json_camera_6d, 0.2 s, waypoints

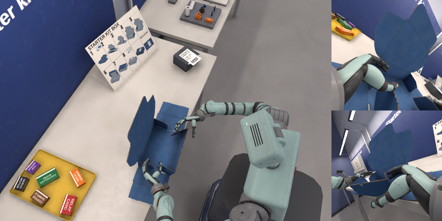R 102 115 1428, -28 92 -29, -93 -33 -16, 79, tips 13 -5 105, 18 90 104, 4 84 105. L -54 246 1315, 27 -77 58, 96 20 -18, 43, tips 15 -12 104, 18 -68 105, 6 -68 105. Base. Camera 2137, 0 -51 -86
{"right": {"position": [0.102, 0.115, 1.428], "rotation": [0.242, -0.226, -0.944, -0.929, -0.333, -0.159], "gripper": 0.079, "thumb": [0.013, -0.005, 0.105], "index": [0.018, 0.090, 0.104], "middle": [0.004, 0.084, 0.105]}, "left": {"position": [-0.054, 0.246, 1.315], "rotation": [-0.025, -0.608, -0.793, 0.962, 0.202, -0.185], "gripper": 0.043, "thumb": [0.015, -0.012, 0.104], "index": [0.018, -0.068, 0.105], "middle": [0.006, -0.068, 0.105]}, "base": [0.000, 0.000, 0.000]}

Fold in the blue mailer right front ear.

{"right": {"position": [0.096, 0.122, 1.425], "rotation": [0.194, -0.255, -0.947, -0.942, -0.319, -0.107], "gripper": 0.071, "thumb": [0.013, 0.005, 0.104], "index": [0.018, 0.091, 0.103], "middle": [0.003, 0.084, 0.106]}, "left": {"position": [-0.054, 0.247, 1.318], "rotation": [-0.038, -0.609, -0.792, 0.961, 0.195, -0.196], "gripper": 0.046, "thumb": [0.013, -0.011, 0.104], "index": [0.018, -0.068, 0.105], "middle": [0.003, -0.069, 0.105]}, "base": [0.000, 0.000, 0.000]}
